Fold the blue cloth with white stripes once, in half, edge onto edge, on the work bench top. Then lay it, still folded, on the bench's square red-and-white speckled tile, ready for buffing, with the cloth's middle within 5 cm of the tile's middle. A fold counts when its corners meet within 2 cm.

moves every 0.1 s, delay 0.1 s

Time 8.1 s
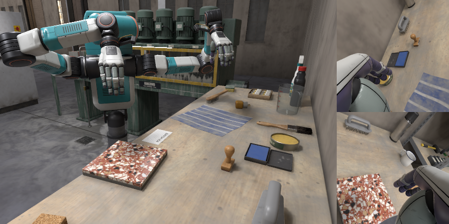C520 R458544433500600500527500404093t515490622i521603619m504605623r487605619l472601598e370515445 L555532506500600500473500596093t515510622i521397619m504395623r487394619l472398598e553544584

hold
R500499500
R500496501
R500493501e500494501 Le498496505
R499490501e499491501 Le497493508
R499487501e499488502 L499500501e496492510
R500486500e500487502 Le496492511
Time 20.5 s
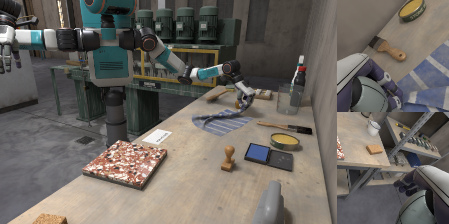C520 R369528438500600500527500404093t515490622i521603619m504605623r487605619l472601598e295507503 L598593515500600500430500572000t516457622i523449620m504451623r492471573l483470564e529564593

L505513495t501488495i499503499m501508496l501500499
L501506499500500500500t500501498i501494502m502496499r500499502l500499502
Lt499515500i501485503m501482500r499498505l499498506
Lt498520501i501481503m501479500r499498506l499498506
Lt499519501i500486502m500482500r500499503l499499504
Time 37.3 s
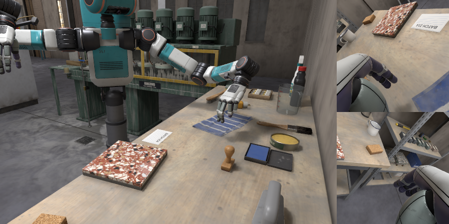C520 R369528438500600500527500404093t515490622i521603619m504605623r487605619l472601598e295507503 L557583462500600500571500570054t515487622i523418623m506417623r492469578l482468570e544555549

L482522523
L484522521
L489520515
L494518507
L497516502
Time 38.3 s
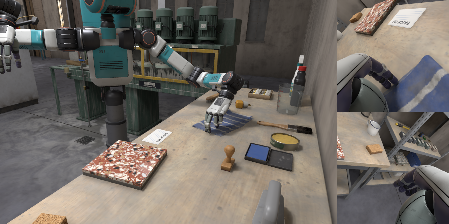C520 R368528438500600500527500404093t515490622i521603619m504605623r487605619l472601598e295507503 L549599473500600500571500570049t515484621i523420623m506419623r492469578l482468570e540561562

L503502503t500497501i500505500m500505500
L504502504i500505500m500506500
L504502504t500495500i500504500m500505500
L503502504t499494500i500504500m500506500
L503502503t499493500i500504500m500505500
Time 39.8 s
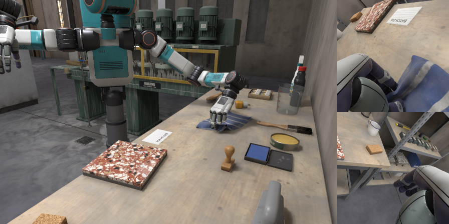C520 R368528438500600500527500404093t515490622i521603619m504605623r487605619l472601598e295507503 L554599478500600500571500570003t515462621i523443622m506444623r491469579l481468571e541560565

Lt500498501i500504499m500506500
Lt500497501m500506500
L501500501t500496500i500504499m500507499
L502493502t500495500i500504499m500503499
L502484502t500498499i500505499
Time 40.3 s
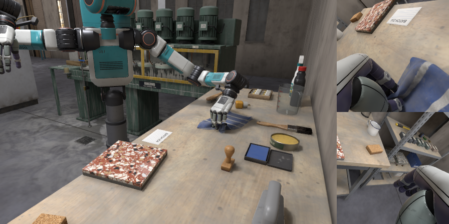C520 R368528438500600500527500404093t515490622i521603619m504605623r487605619l472601598e295507503 L554598478500600500571500570000t515461623i524445621m507447625r491469579l481468571e541559565

L503474503i500505499
L504468504t500495498i499502499m499505498
L505465505t501489496i499503499m499507497r500500497l501500499
L505464506t502483493i498505498m499510495r501501496l502501496
L505468506t502480492i498507498m499511495r501501496
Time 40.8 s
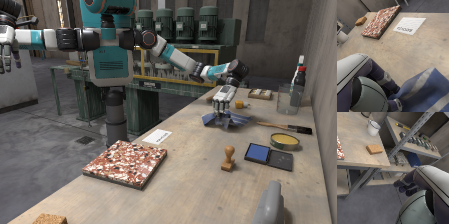C520 R369528438500600500527500404093t515490622i521603619m504605623r487605619l472601598e295507503 L556583480500600500571500570000t515461623i524448620m507448624r491469578l482468570e545552566

L504476504r500501496l502500496
L503487502r500501496l502500496
Lr500501496
Lr500501496l501501496
Lr500501496l500501496
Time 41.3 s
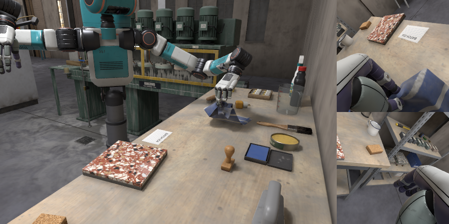C520 R369528438500600500527500404093t515490622i521603619m504605623r487605619l472601598e295507503 L558574481500600500571500570000t516461623i524448620m509448624r492471572l484469563e547549566

L499499500r500501496l500501496
Lr500501496
Lr500501496l501500498
Lr500500496
Ll500499499
Lr500500497l500499499
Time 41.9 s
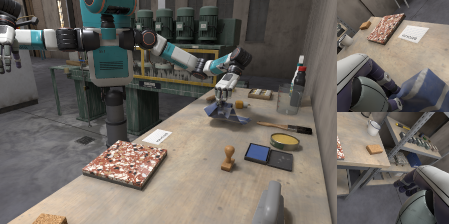C520 R369528438500600500527500404093t515490622i521603619m504605623r487605619l472601598e295507503 L557574481500600500571500570000t516461623i524448620m509448624r492472565l483469557e547549566

Lr500500497
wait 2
Lr500499498
hold
L495495494500499500500
L489488486500498500500
L482479477499498501500
L476474471498497501500
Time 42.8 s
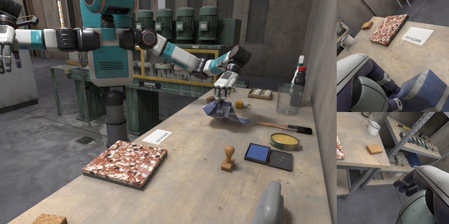C520 R369528438500600500527500404093t515490622i521603619m504605623r487605619l472601598e295507503 L553569475500600500570500572000t516461623i524449620m509448624r492471564l483469556e548549562

L472474466497497502500
L469478464497497503500
L468485462496498504500
L467492460495498504500
L466497460494499505500
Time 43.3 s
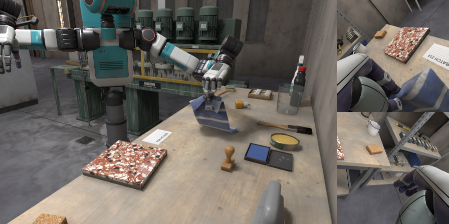C520 R369528438500600500527500404093t515490622i521603619m504605623r487605619l472601598e295507503 L536559455494600494566508575000t516461623i524449620m509448624r492471564l483469556e545551544

L465499461494500505500
L464499462495501504500
L462499463495502504500
L461500464496504503500
L460500465497505502500
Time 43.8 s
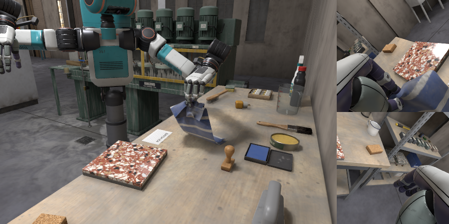C520 R369528438500600500527500404093t515490622i521603619m504605623r487605619l472601598e295507503 L515559433486598487567519571000t516461623i524449620m509448624r492471564l483469556e536555526

L459499466498505501500
L457500468499505500500
L457500469499505500500
L457500469499506500500
L459504471498505501500
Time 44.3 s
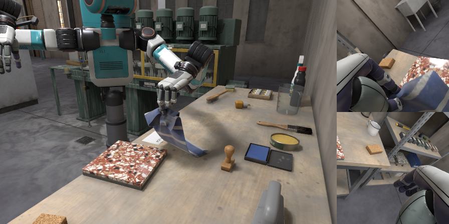C520 R369528438500600500527500404093t515490622i521603619m504605623r487605619l472601598e295507503 L492559415484598487574521564000t516461623i524448620m509448624r492471564l483469556e524554506

L462511474498504502500
L465516477497504503500
L467517478497503503500
L468519478497502503500
L468519477497502504500
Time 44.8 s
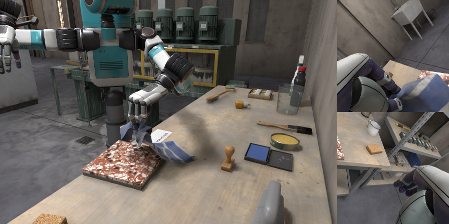C520 R368528438500600500527500404093t515490622i521603619m504605623r487605619l472601598e295507503 L472568401478596484577527557000t516461623i524449620m509448624r492471564l483469556e510555496

L467520478497501504500
L467520478497501503500
L468521479497501503500
L470522479497500503500
L475524482497500503500
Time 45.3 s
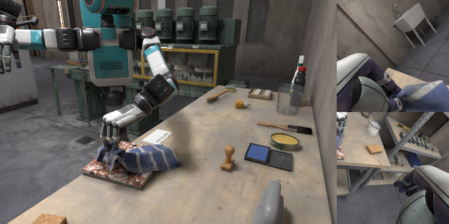C520 R368528438500600500527500404093t515490622i521603619m504605623r487605619l472601598e295507503 L454580389472594480577535554000t516461623i524448620m509448624r492471564l483469556e495554488

L480525487
L490524494499500501500
L500520500
L504512503
L502504503
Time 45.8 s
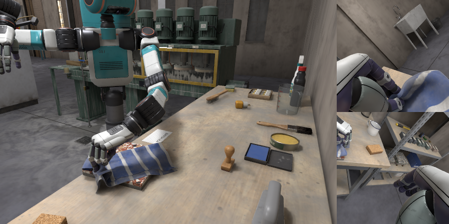C520 R369528437500600500528500404093t515490622i521603619m504605623r487605619l472601598e295507503 L450591386470593479576537553000t516461623i524448620m509448624r492471564l483469556e488554487

R500499501
R500500500
hold
hold
Lt501486494i499502499m497506496r499500501l500500502
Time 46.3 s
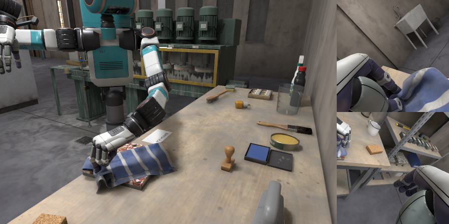C520 R369528438500600500527500404093t515490622i521603619m504605623r487605619l472601598e295507503 L450591386470593479576537553000t516461623i524448620m509448624r492471564l483469556e488555487

L501499500t500501498i500490502m499492499r499501505l501501505
L501498500t499516499i500483503m500481499r499498508l500499511
Lt499521499i500481502m499478499r500499507l499499512
L500498500t499519500i500486501m499483499r500499504l499498509
L500498500t500509500i500490500r500499503
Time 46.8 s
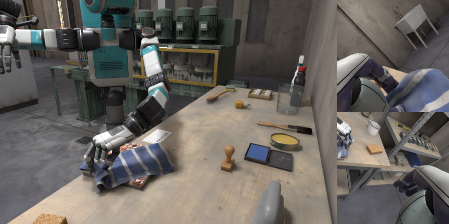C520 R369528438500600500527500404093t515490622i521603619m504605623r487605619l472601598e295507503 L450591386470593479576537553035t515478622i524429623m507427623r492470574l482469568e488554487

R500499500 L500498501i500495500r499499503
L500498501r499499503l501499502
hold
L500498500
L500490502
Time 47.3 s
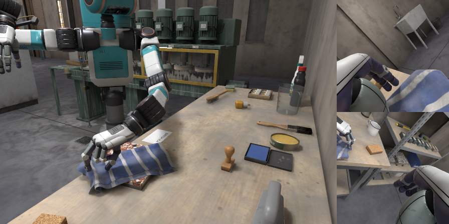C520 R369528437500600500527500404093t515490622i521603619m504605623r487605619l472601598e295507503 L450590386470593479576537553042t515481622i524424623m506424622r491469578l482468570e489554487

L501479505
L502471509
L502466514501500499500
L502466523502500497500
R499500502 L503467534504500494500
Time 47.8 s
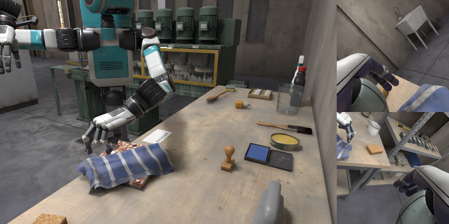C520 R369528437500600500527500404093t515490622i521603619m504605623r487605619l472601598e295507503 L451575392472594480577535554042t515481622i524424623m506424622r491469578l482468570e496557490

R500499502 L504468542505500493500e533499513
L505470543506500493500e534494511
R501500498 L506473541507501492500
L505473539506501492500
R499499501 L503476534505500494500
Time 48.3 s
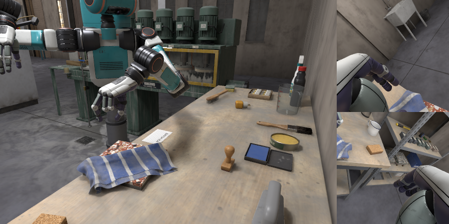C520 R369528437500600500528500404093t515490622i521603619m504605623r487605619l472601598e295507503 L454559415486598489581518557042t515481622i524424623m506424622r491469578l482468570e511555497

L503482527505500496500
L502490516503501497500
R500500501 L500496506
hold
L500499500
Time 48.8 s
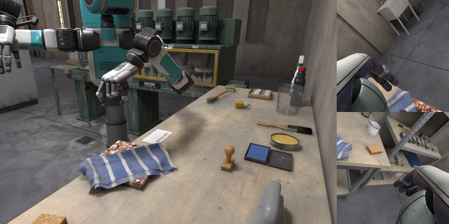C520 R369528438500600500527500404093t515490622i521603619m504605623r487605619l472601598e295507503 L455554423491599493581511557042t515481622i524424623m506424622r491469578l482468570e514553497

hold
hold
L507508495501500500500
L515518490501500499500
L522526486502500498500
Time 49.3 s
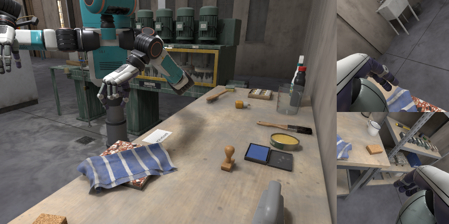C520 R369528438500600500527500404093t515490622i521603619m504605623r487605619l472601598e295507503 L458558421492599494582510557042t515481622i524424623m506424622r491469578l482468570e514554498

L525531483502500497500
L527534482502500497500
L528534481502500497500
L528534481502500496500
L526533482501500496500
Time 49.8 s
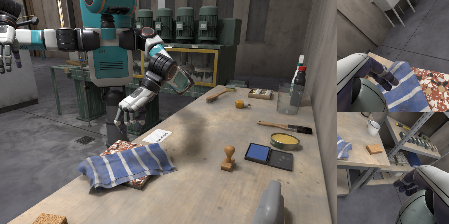C520 R369528438500600500527500404093t515490622i521603619m504605623r487605619l472601598e295507503 L473577411497600499582503557042t515481622i524424623m506424622r491469578l482468570e514554497

L521530486501499497500
L515527491
L508522496500500499500
L502517499
L500513500
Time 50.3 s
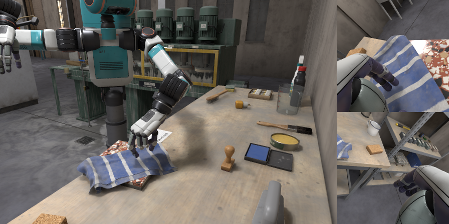C520 R369528438500600500527500404093t515490622i521603619m504605623r487605619l472601598e295507503 L480591406500600500582500557042t515481622i524424623m506424622r491469578l482468570e511554496

L499511501
L500507501
hold
hold
hold
L503501503m500500501
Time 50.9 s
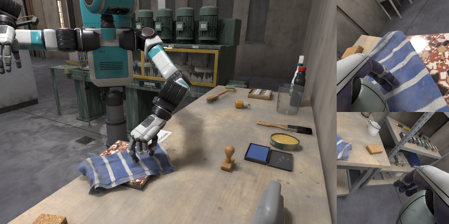C520 R369528438500600500527500404093t515490622i521603619m504605623r487605619l472601598e295507503 L480593406500600500582500557042t515481622i524424623m506424622r491469578l482468570e511555497

L505501505
L507501507
R500499500 L507502508m500501500
L507502507
L507502507
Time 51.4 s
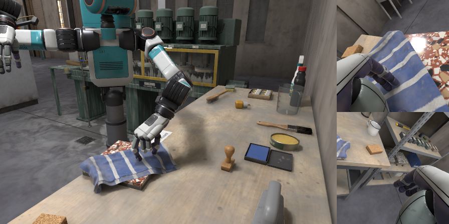C520 R369528438500600500527500404093t515490622i521603619m504605623r487605619l472601598e295507503 L483593409500600500582500557041t515480622i524424623m506424623r491469578l482468570e514557500

L507502508m500501500
L507501507
L505501505
Lm500501500
Lt500501501
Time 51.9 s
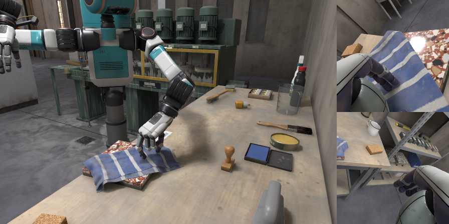C520 R368528438500600500527500404093t515490622i521603619m504605623r487605619l472601598e295507503 L485593412500600500582500557041t515480622i524424623m506424623r491469578l482468570e516558502

hold
L500500501
L500490501
L500477501
L502467503500497500500
L504467508500493500500m500499500
L508473515500488500500
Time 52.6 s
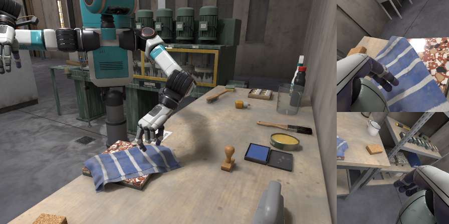C520 R368528437500600500527500404093t515490622i521603619m504605623r487605619l472601598e295507503 L486583413500600500580500560041t515481623i524424623m506425623r491469578l482468570e519555503

L510479520500485500500t500500499
L511483522500483500500
L511483522500482501500
L511483522500482501500
L511483522500482500500
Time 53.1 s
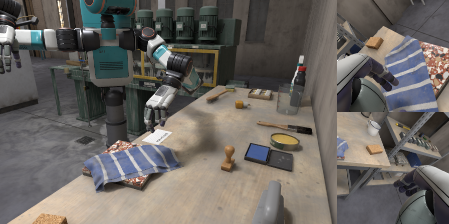C520 R369528438500600500527500404093t515490622i521603619m504605623r487605619l472601598e295507503 L491572424500600499558501581042t515481622i524424623m506424623r491469578l482468570e529557515

L511483522501482500500
L512483522501483500500
L512483522501483500500
L511483522500482500500
L510484521500483500500
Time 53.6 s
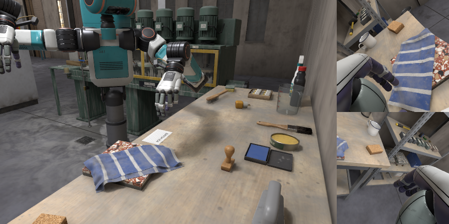C520 R369528438500600500527500404093t515490622i521603619m504605623r487605619l472601598e295507503 L498562437500600499524501597042t515481622i524424623m506424623r491469578l482468570e535556524

L510485519501485500500
L508488515501487500500
L506491511500491500500
L503495507500495500500
hold
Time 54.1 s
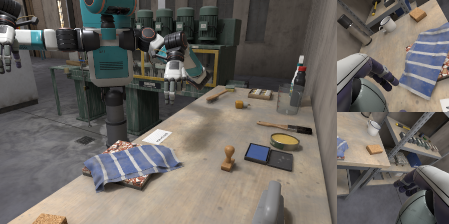C520 R369528438500600500527500404093t515490622i521603619m504605623r487605619l472601598e295507503 L502556444500600499504501600042t515481622i524424623m506424623r491469578l482468570e538555528

hold
hold
hold
hold
hold
